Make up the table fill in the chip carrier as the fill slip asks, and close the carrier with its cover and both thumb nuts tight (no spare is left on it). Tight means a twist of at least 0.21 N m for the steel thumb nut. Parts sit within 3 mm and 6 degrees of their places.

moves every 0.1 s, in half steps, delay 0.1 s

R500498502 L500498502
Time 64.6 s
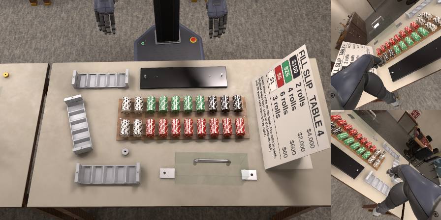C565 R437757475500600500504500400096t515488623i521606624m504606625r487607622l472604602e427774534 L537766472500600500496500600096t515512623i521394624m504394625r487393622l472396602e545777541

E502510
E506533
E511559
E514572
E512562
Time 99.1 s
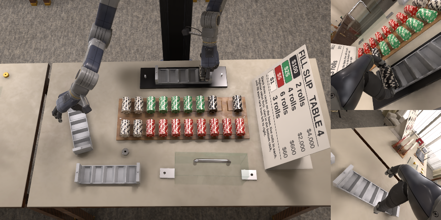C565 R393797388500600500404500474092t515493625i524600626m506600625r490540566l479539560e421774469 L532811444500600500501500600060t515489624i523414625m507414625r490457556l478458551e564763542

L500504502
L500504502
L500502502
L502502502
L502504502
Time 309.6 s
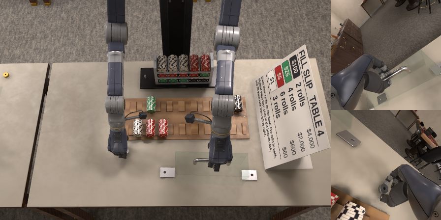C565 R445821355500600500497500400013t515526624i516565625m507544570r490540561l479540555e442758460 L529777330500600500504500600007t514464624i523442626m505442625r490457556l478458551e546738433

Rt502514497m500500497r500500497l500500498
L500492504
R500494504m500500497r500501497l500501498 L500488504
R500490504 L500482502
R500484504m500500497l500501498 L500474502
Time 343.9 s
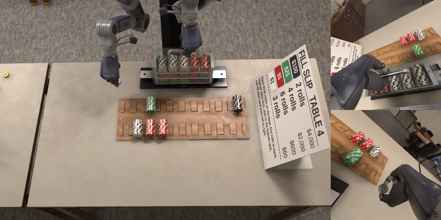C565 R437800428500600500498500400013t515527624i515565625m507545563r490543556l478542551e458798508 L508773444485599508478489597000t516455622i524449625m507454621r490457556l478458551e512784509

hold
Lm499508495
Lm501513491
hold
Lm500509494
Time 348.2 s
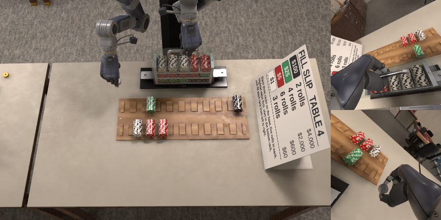C565 R437800428500600500498500400013t515527624i515565625m507545563r490543556l478542551e458798508 L508773444485599507476489596000t515454622i524449625m505454621r490457556l480462554e512784509

hold
hold
hold
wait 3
Rt500514496
hold
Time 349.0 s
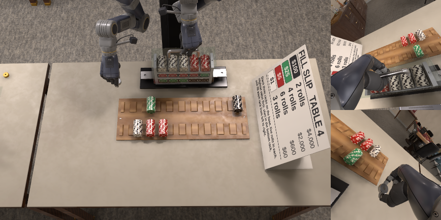C565 R437800428500600500498500400013t516527624i515565625m507545563r490543556l478542551e458798508 L508773444485599507476489596000t515454622i524449625m505454621r490457556l480462554e512784509

hold
R500500502 L502498502
R500502502 L502500502
R502504504e500506500 L502500504e494502500
R502506504e498510498 L502502504e496508502
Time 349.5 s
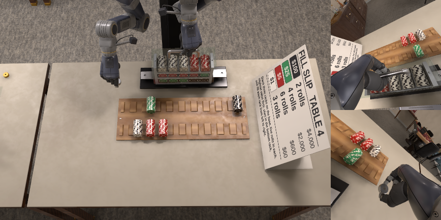C565 R437801428500600500498500400013t515527624i515565625m507545563r490543556l478542551e458798508 L508774444485599507476489596000t515454622i524449625m505454621r490457556l480462554e513784509

R502506502e498510498 L502504502e498508500
R500506502e500508498 L502504502e498508500
R500506502e500510498 L502504502e498508500
R502506502e500510498 L502504502e498508500
R502506502e500510500 L502504502e496508502
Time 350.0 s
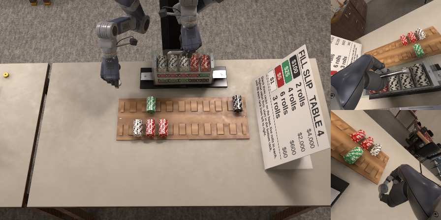C565 R437803428500600500498500400013t515527624i515565625m507545563r490543556l478542551e458801508 L508776444485599507476489596000t515454622i524449625m505454621r490457556l480462554e513787509

R502508502e500510500 L502504502e496508502
R502506502e500510500 L500502504e496506500
R500506504e498508500 L500502504e496506500
R500504504e498508500 L502500502e498504502
R502502502e500506498 L502500502e498502502
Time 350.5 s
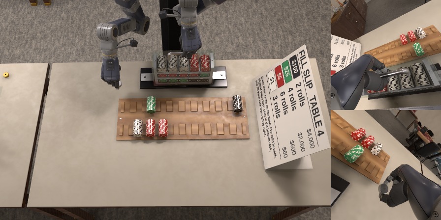C565 R437805428500600500498500400013t515527624i515565625m507545563r490543556l478542551e458803508 L508778444485599507476489596000t515454622i524449625m505454621r490457556l480462554e512789509

Re500504498 Le500502502
hold
hold
L500502502t502480489i496515493m500506496l500500501
Lt500494497i499504498m500502499l500500501
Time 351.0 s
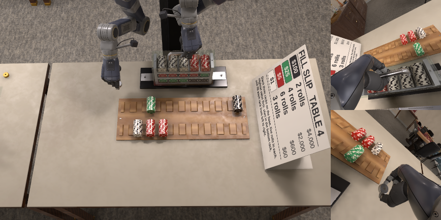C565 R437805428500600500498500400013t515527624i515565625m507545563r490543556l478542551e458803508 L508779444485599507476489596000t515454622i523449625m505455621r490457556l480462554e513789509

Lt500501500i500499500m500499500l501500500
Lt500502500i500498500m500497500l501500500
Lt500503500i500497500m500496500
Lt499505500i500495500m500494501r500500501
Lt499515502i501487501m500483504r500500503l500500502
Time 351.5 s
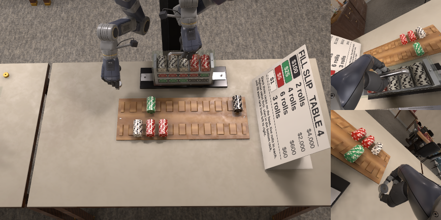C565 R437805428500600500498500400013t515527624i515565625m507545563r490543556l478542551e458803508 L508779444485599507476489596000t516458622i524445625m505451620r490457556l480462554e513789509

Lt499524502i500481500m500477504r500501504
Lt500524502i500478500m501475503r500504505l500499504
Lt500517501m501482502r500502505l500500503
Lm501490501r500501505l500500503
hold
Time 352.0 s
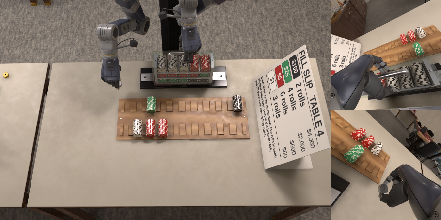C565 R437805428500600500498500400013t515527624i515565625m507545563r490543556l478542551e458803508 L508779444485599507476489596050t515485624i524420625m506421625r490460563l479461558e513789509

hold
Lr500500502
hold
Lr499500502
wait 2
R502500502
L500496502
Re506488508 L500490502e498488500
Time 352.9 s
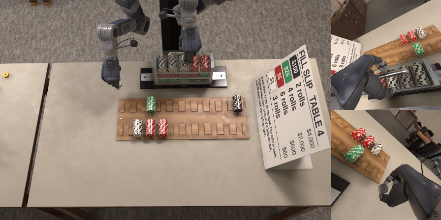C565 R437805428500600500498500400013t515527624i515565625m507545563r490543556l478542551e458803508 L508779444485599507476489596051t515486624i524420625m506420626r490460567l479461559e512789509

Re510476516 L502482502r500500499e500482500
R500500502e515468524 L502476502e502476500
Re515462526 L502470502e500470500
R502500502e517456528 L502466502e500466500
Re517452528 L502462502e502462500
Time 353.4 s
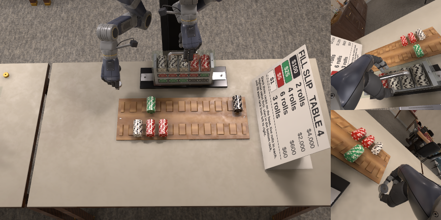C565 R437805428500600500498500400013t515527624i515565625m507545563r490543556l478542551e461794514 L508772444485599507476489596051t515486624i524420625m506420626r490460566l479461559e512782509

Re517450526 L502460502e502460500
Re515450524 L502460502e500460500
Rt500513497e512452520 L502460502e500460500
Re510452518 L502462502e502462500
Re510454516 L500464502e502464500
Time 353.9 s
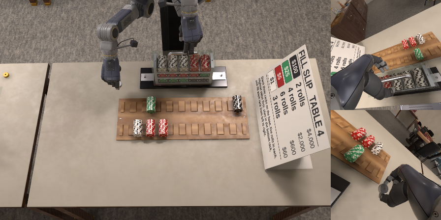C565 R437806428500600500498500400013t515526624i515565625m507545563r490543556l478542551e465781520 L508761444485599507476489596051t515486624i524420625m506420626r490460566l479461559e512771509

R502498502e508462512 L500468502e502468500
Re506470508 L502474502e500474500
R500496502e502478506 L502480502e500480500
Re502484504 L502486500e500486500
hold
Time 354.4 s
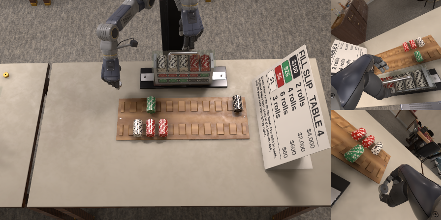C565 R436805428500600500498500400014t514526624i515565625m507545563r490543556l478542551e467773522 L508754444485599507476489596051t515486624i524420625m506420626r490460566l479461559e512764509

hold
hold
hold
Rt502514496
L504498500
R502498500 L506498494498498500500
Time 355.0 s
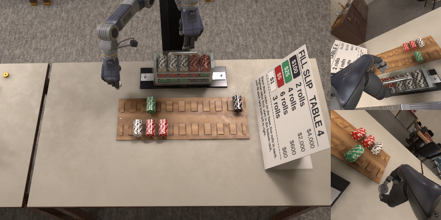C565 R437805428500600500498500400013t514526624i515565625m507545563r490543556l478542551e467773522 L508754444485599507476489596051t515486624i524420625m506420626r490460566l479461559e512764509

L512498488496494500500e506508484
L518496482494492500500e509512476
L523496475492490498500e511514472
L527496469490488498500e513516468
L533496465488486498500e517518464
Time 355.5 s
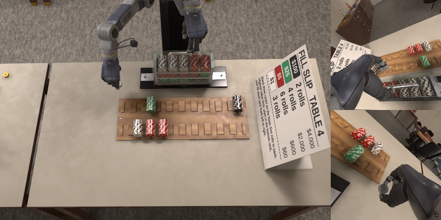C565 R437805428500600500498500400013t514526624i515565625m507545563r490543556l478542551e467773522 L513753438486599500468496595051t515486624i524420625m506420626r490460566l479461559e515767502

L539496463488484496500e523520461
L545496463488482496500e529520459
L551498463488482496500e535522459
L557500463486480494500e541524461
L563500464488478492500e547522463
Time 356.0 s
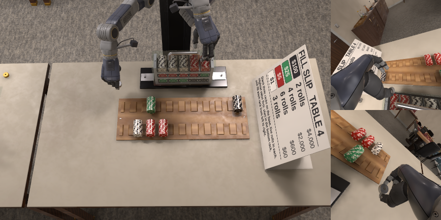C565 R437805428500600500498500400013t514526624i515565625m507545563r490543556l478542551e467773522 L526753426491599486452508587051t515486624i524420625m506420626r490460566l479461559e523773491

L569502470490478492500e553520469
L571506476490480492500e559520477
Rt503514497 L574508482492478490500e562520484
L576510486494478490500e562516492
L578514494496478492500e564514502
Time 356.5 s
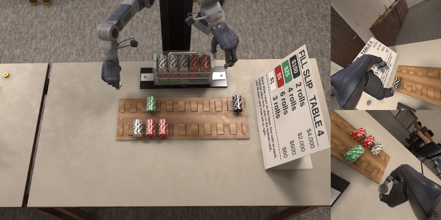C565 R437805428500600500498500400014t515526624i515565625m507545563r490543556l478542551e467773522 L546755419503597478436519575051t515486624i524420625m506420626r490460566l479461559e538778485

L578518502498478494500e562512512
L576522510500478494500e557510521
L572526516502478494500e553508531
L569528524504480496500e545504537
L563530530506480498500e537500543
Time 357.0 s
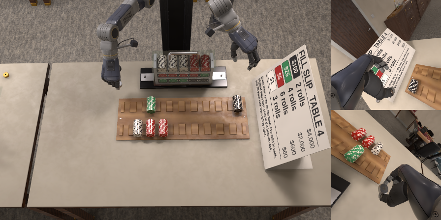C565 R437805428500600500498500400013t516526624i515565625m507545563r490543556l478542551e467773522 L567761421512597481424521561051t515486624i524420625m506420626r490460566l479461559e553780492

L557532535506480500500e529498547
L551534541508480502500e521494549
L545534545508480504500e511492550
L537532545508480506500e505492550
L529532543508480508500e497490546
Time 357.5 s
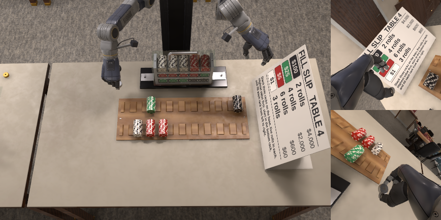C565 R437805428500600500498500400013t516526624i515565625m507545563r490543556l478542551e467773522 L580771432512599490413515546051t515486624i524420625m506420626r490460566l479461559e558779505

Rt500514496 L523530543508482508500e493490544
L517528542506484508500e489490540
L513526540506484508500e485492534
L509522536506486508500e485492528
L505518530504488508500e485492524
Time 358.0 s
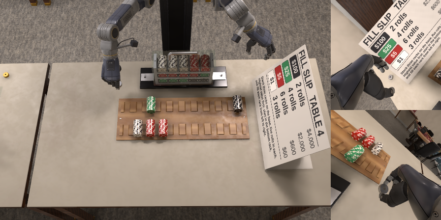C565 R437805428500600500498500400013t515526624i515565625m507545563r490543556l478542551e467773522 L585779443505600498406505533051t515486624i524420625m506420626r490460566l479461559e555776516

L503514526502490506500e484492520
L501512522502492506500e486494516
L500508516502494504500e490496510
L500504510502496502500
L500502504
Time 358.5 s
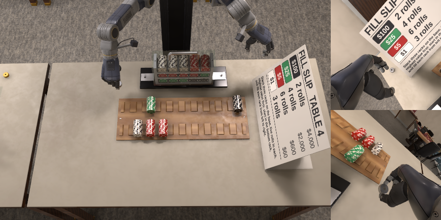C565 R437805428500600500498500400013t515526624i515565625m507545563r490543556l478542551e467773522 L585782448500600500404500526051t515486624i524420625m506420626r490460566l479461559e552774520

hold
L500500502
hold
hold
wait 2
L498498500
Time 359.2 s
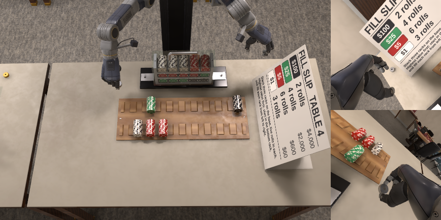C565 R437805428500600500498500400013t515526624i515565625m507545563r490543556l478542551e467773522 L585782448500600500404500526051t515486624i524420625m506420626r490460566l479461559e552774520

hold
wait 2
Lt500501500i499498500m500501499
Lt500507501i498491501m499513493
Lt500516501i495483501m499529477
Lt500522499i494480499m500533459
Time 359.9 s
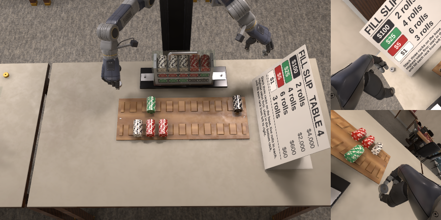C565 R437805428500600500498500400013t515526624i515565625m507545563r490543556l478542551e467773522 L585782448500600500404500526054t515490625i523414626m506428621r490460566l479461559e552774520

Lt500519497i494484497m501522458
Lt500511498
Li498496499m501501490
Lm500500497
hold
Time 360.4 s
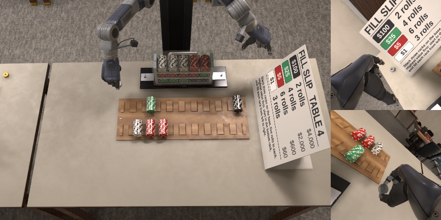C565 R437805428500600500498500400013t515526624i515565625m507545563r490543556l478542551e467773522 L585782448500600500404500526072t515512623i516394624m506457576r490460566l479461559e552774520

L502502502t500491501i499504501
R504500504t502514497 L508506502t500483501i499511501
R510500508 L516510502i500512501
R518502512 L526518501500498500500t500487500i500510500
R524504513 L536528503t500486500i500509499
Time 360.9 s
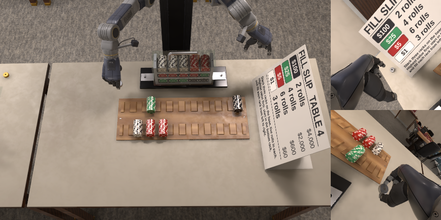C565 R438806429500600500498500400014t515526624i515565625m507545563r490543556l478542551e468771524 L587783448500600500403500526049t515496624i515408626m506456575r490460566l479461559e551774521

R532504517e501482534 L546538503t500492500i500511500
R536504519e493480540 L552542503498498500500t500493500i500511500
R537506521 L554544503t500496500i500505500
R537506521 L556546503500498500500t500497500i500505500
R537506521 L554548501500498498500t500499500i500504500
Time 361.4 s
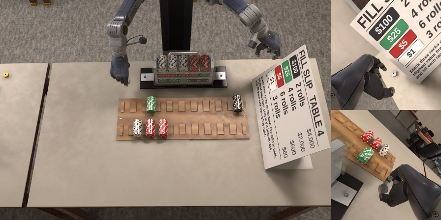C565 R448807434500600500498500400013t515526624i515565625m507545563r490543556l478542551e468766534 L600795448499600500403499525031t515484624i515421625m506456575r490460566l479461559e546773522

R539506521 L550550501498498498500t501489499i501514498m500500497r500500498l500499499
R538506519 L542554503t500496500i500505500m500500499r501500500l500499500
R536506519 L532558503t500501500i500497500l500500501
R530506517 L520552502m500500502r500500501
R522506513 L510542500
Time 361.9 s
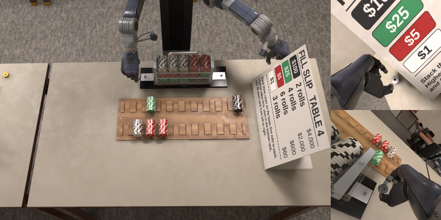C565 R458809439500600500498500400013t515526624i515565625m507545563r490543556l478542551e471759541 L612810448500600500403500523024t515480624i515426625m506457573r490460566l479461559e545773520

R514504510 L504528500
R508502506 L500516500
hold
hold
L498500502
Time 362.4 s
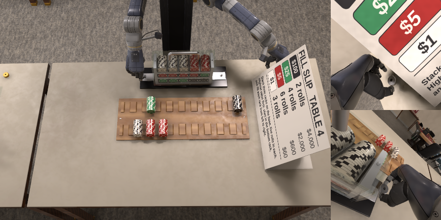C565 R461810440500600500498500400013t515526624i515565625m507545563r490543556l478542551e472757543 L613815448500600499403500523028t515483624i515423625m506457575r490460566l479461560e545773521

hold
hold
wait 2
R498500498
hold
hold
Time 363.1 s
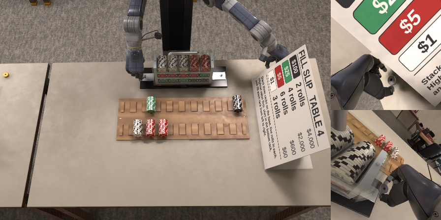C565 R461810440500600500498500400013t515526624i515565625m507545563r490543556l478542551e472758543 L613815448500600499403500523028t515483624i515423625m506457575r490460566l479461560e545773521

hold
R500500504 L500502500
R504500506 L500504500
R508502510 L498510500500498500500
R510502512 L498514500
R512504512 L498514500
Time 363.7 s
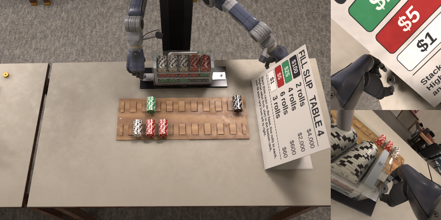C565 R462810442500600500498500400013t515526624i515565625m507545563r490543556l478542551e473756545 L613818448500600500403500522028t515483624i515423625m506457575r490460566l479461560e545773521

R510504512e492492512 L498512502
R508506512e484494512 L498512502
R506506510e486494510 L500512502502500500500
R504506506e494496504 L500508500
R502506502e498498502 L500504500
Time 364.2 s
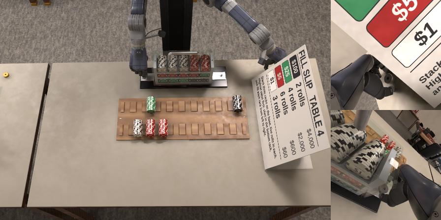C565 R465812444500600500498500400013t515526624i515565625m507545563r490543556l478542551e470754547 L613821448500600500403500522028t515483624i515423625m506457575r490460566l479461560e545773521

hold
R500500500
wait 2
Lt500496500i500504500
Lt500495500
Li500505500
